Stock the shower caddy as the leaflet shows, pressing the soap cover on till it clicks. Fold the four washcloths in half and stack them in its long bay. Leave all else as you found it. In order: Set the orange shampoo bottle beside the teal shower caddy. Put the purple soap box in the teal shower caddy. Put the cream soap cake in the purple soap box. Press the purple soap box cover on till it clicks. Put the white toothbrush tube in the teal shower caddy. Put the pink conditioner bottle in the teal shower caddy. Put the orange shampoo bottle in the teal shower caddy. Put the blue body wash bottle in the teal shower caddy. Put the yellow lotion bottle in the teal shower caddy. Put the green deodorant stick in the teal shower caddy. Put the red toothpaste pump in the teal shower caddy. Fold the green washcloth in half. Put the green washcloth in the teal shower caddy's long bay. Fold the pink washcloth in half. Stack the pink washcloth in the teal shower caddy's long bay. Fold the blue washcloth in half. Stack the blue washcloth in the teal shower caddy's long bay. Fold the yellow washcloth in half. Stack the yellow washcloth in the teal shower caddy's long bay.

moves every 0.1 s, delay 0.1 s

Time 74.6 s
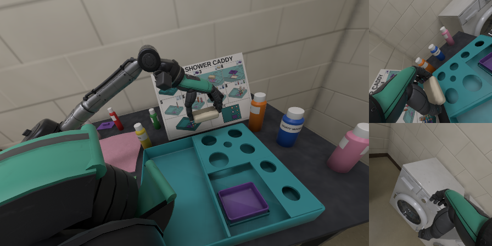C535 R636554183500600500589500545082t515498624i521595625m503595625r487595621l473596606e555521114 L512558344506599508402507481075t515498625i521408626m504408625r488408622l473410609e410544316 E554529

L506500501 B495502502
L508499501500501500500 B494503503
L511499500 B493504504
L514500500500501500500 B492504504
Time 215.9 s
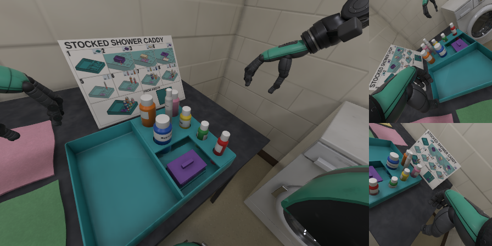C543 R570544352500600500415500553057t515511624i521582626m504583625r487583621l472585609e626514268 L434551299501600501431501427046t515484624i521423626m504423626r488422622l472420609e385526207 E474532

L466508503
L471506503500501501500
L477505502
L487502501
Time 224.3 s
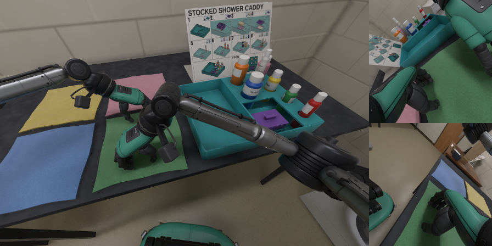C550 R472591293501600500403501474048t515515625i521578626m504579625r487579621l472581609e572568284 L462591336500600500403500474049t515485624i521422626m504421626r488421622l472419609e386536268 E506537

R501500500500500501500 L500501500
R501502500500500502500 L500503500500500499500
R500503500 L500503500
R500503500 L499502500
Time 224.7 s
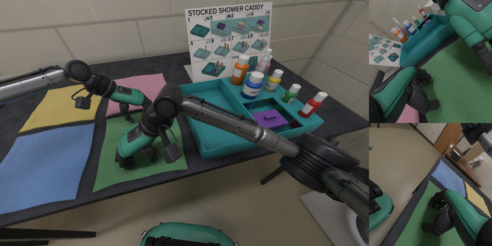C550 R472592294499600500403499474048t515515625i521578626m504579625r487579621l472581609e573568283 L462592336501600500403501474049t515485624i521422626m504421626r488421622l472419609e386536267 E506537

L500502500
R500502500 L500502500
hold
hold
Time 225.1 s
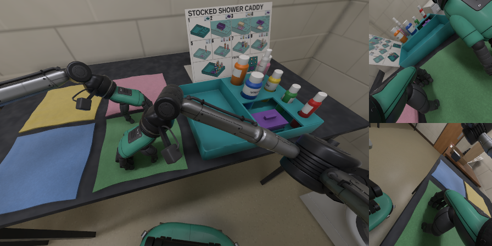C550 R472592294499600500403499474048t515515625i521578625m504578625r487579621l472580609e573569283 L462592336501600500403501474049t515485624i522422626m504421626r488421622l472419609e386536268 E506537

R500502500t500503500i500497500m500497500r500497500l500498500 L500502500t500497500i499504500m500503500r500503500l500503500
Rt500505500i500495500m500495500r500495500l500496500 Lt500495500i499506500m500505500r500505500l500506500
Ri500495500 L499502500500500500500r500505500
Ri500495500m500495500r500495500l500496500 L499502500t500495500i500507500m500506500r500506500l500506500
Rt500506500i500494500m500495500r500495500l500496500 Lt500495500i500507500m500506500r500506500l500505500
Ri500494500m500495500r500495500l500496500 Lt500495500i500508500m500506500r500506500l500505500
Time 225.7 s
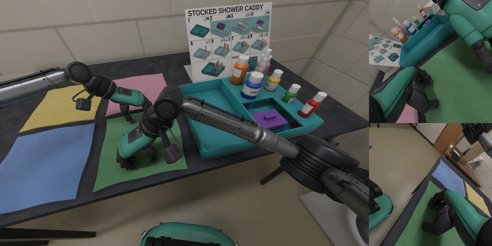C550 R472592294499600500403499474043t515516625i521574626m504574625r488573621l472576609e573569283 L462592336501600501403502474043t515483625i521427626m504425626r488427622l472426609e386536268 E506537

Rt500502500i500493500m500495500r500495500l500496500 Lt500494499i500509499m500506499r500506500l500505500
Ri500493500m500495500r500495500l500495500 Lt500494499i500509499m500507499r500506500l500505500
Ri500493500m500495500r500495500l500495500 Lt500494500i500509499r500506500l500505500
Ri500492499m500494499r500495500l500495500 Lt500495500i500508499m500505500r500506500l500505500
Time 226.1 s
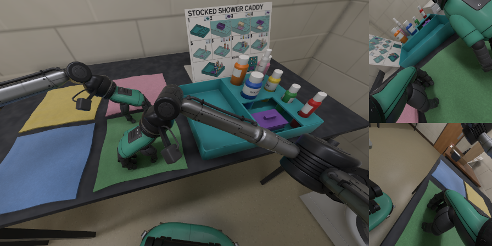C550 R472592294499600500403499474039t515515625i521569626m504569626r488567621l472570609e573569283 L462592336502600500403502474033t515480624i521433626m504431625r488435622l472432609e386536268 E506537

Ri500491499m500494500r500495500l500495500 Lt500495500i500508499m500505500r500506500l500505500
Ri500491499m500494500r500495500l500494500 Lt500493500i500508499m500505500r500506500l500505500
Ri500493499m500495500r500495500l500494500 Lt500492500i500507500m500506500r500506500l500505500
Ri500493499m500494499r500495500l500494500 Lt500497500i500506500m500506500r500506500l500505500
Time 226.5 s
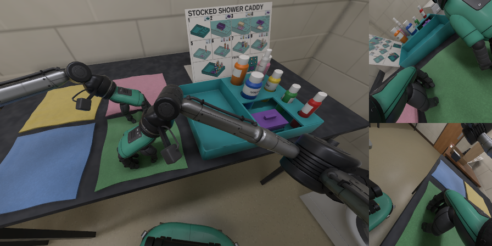C550 R472592294499600500403499474033t515515625i521562626m504563626r488561622l472564610e573569283 L462592336501600500403501474025t515478625i521441626m504435626r488442622l472438609e386536268 E506537

Rt500502499i500493499m500494499r500495500l500494500 Li500507499m500506499r500506500l500505500
Ri500494500m500494500r500495500l500494500 Lt500498499i500509499m500507499r500506499l500505500
Ri500494500m500495500r500495500l501494500 Li500508499r500506499l500505500
Ri500494500m500495500r500495500l501494500 Li500508498m500505500l500505500
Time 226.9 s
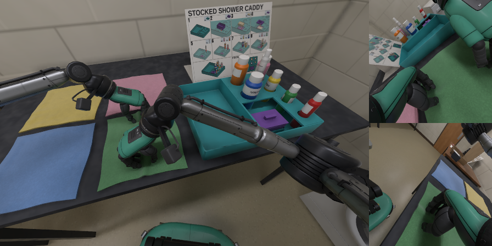C550 R472592294499600500403499474027t515515624i521556626m504558626r487555622l472556610e573569283 L462592336501600500403501474020t515479625i521445627m504442625r487449622l472444609e386536268 E506537

Ri500492498m500494499r500495500l501494500 Li500507498m500505500r500503500l500505500
Ri500492498m500493499r500495500 Lm501505500l501505500
Rm500493499r500496500 Lm501506499
Rm500494500 Lt500492499m501503499
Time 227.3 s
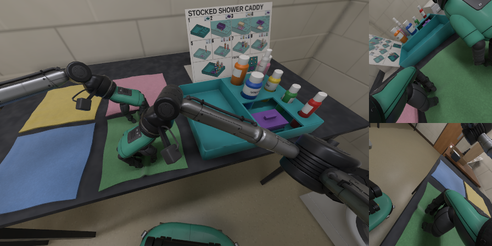C550 R472592294499600500403499474020t515516624i522550626m504553626r487549622l473550610e573569283 L462592336501600501403501474015t515478625i522452625m504445626r487453622l472450609e386536268 E506537

Rt500505500i499499499m500496499 Lt500486498i499503499m500504498
Rt501512500i499497499 Lt501482497i499505498m500504498
Rt501516499i499494498m500496498
Rt501516498i500495498m500495498 Lt501487497i499504498m500504498
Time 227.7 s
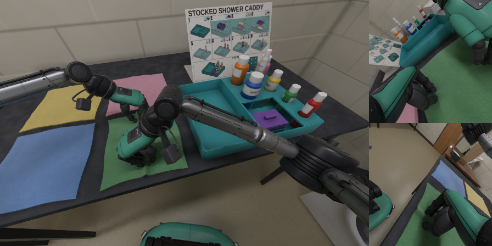C550 R472592294499600500403499474011t515522624i521546624m504550626r487547622l473549610e573569283 L462592336501600500403501474006t515472624i521454624m504448625r487453622l473451609e386536268 E506537

Rt501513498m501494498 Lt501487497i499505498m500504499
hold
Rt501511498
Rt501517496i498493497m500495498 Lt502482495i499508497m501505498
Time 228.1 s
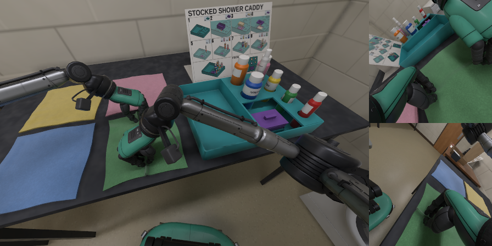C550 R472592294499600500403499474004t515528624i521546624m505547625r488547622l473549610e573569283 L462592336501600500403501474004t515471624i520454624m504449625r487453622l473451609e386536268 E506537

Rt502527491i498488494m500493496 Lt503472490i499513494m501508496
Rt503531487i498485492m500491495 L500501501t504467486i498516492m501509495
Lm500507496
Ri499484492
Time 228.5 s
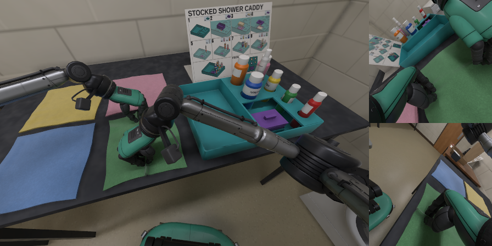C550 R472592294499600500403499474001t515530624i520546624m508546625r488547622l473549610e573569283 L462592336501600500403501474000t515469624i521454624m505453624r487453622l473451609e386536268 E506537

Rt503530488m497492496 Lt504467486m500506497
hold
Lm501506497
Lt503467486m501506497
Rt503531488i498485492
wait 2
R500499500 L500499500
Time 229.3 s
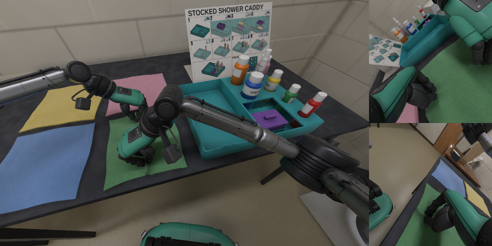C550 R472592294499600500403499474001t516530624i521546624m507546625r488547622l473549610e573569283 L462592336501600500403501474000t515468624i522454624m504454624r487453622l473451609e386536268 E506537

R500496499 L500496500m500506497
R500493499 L500493501
R500490499 L500491501t503467486i497516492m501507497
R500489499 L500489500
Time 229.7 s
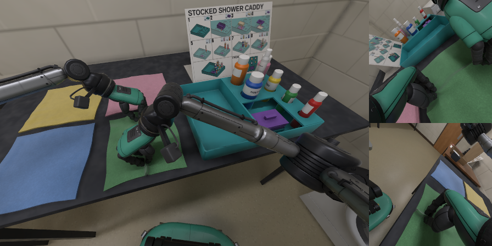C550 R472590294499600500403499474001t516530624i521546624m507546625r487547622l473549610e572568284 L462590336501600500403501474000t516467624i522453625m503454624r487453622l473451609e386536267 E506537

R501488499 L500488499
R501487500 L500487500
R500488500 L500488500
R500493500 L500492500
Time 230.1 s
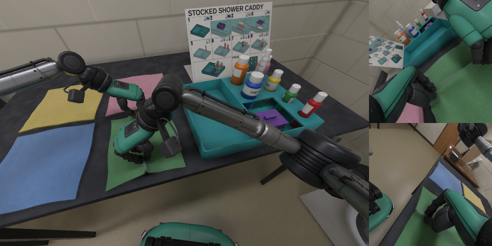C550 R472585294499600500403499474001t516530624i521546624m507546625r487547622l473549610e572566285 L462585336501600500403501474000t516466624i522452625m505454625r487453622l473451609e386535267 E506537

hold
hold
hold
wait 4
R500491499 L501491500
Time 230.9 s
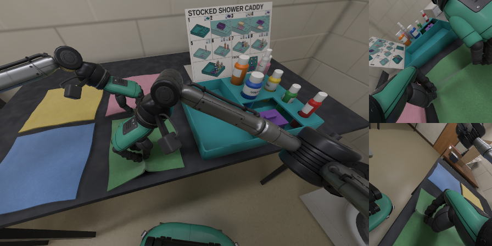C550 R472584294499600500403499474001t516530624i521546624m507546625r487547622l473549610e572565285 L462583336501600500403501474000t516466624i522452625m505454625r487453622l473451609e386535267 E506537

R499482499 L501481500
R499475499e496485508 L500474500
R499473499500500499500 L500473500500500501500
R500472499 L500472500
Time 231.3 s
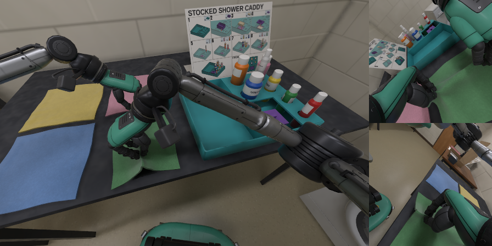C550 R472576294499600500403499474001t516530624i521546624m507546625r487547622l473549610e570560288 L462575336501600500403501474000t516466624i522452625m505454625r487453622l473451609e386533267 E506537

R500471500500500499500 L501471501e502490503
R501471502 L501471503m500508496
R501472504 L502472505
R501476507 L504476508
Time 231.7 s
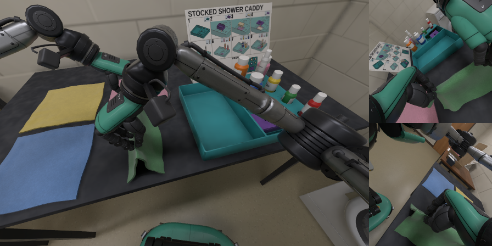C550 R472564295500600500403500474001t516530624i521546624m507546625r487547622l473549610e567554291 L462564337501600500403501474000t516466624i522452625m505454625r487453622l473451609e388530270 E506537

R502478509 L506478511t503468486
R505484511 L508484512
R507489512 L509489512
R509494511 L509493512
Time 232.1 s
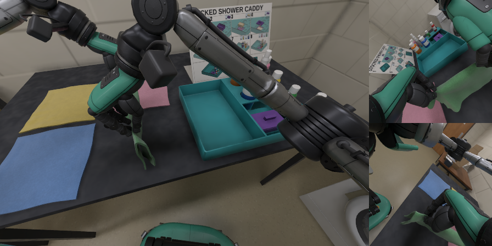C550 R474556299500600500403500474001t516530624i521546624m507546625r487547622l473549610e566550292 L465556342501600500403501474000t516465624i522451625m504454625r487453622l473451609e392528275 E506537

R508496509 L508496510
R504497505 L505499505m501508495
L502500501t504477489
hold
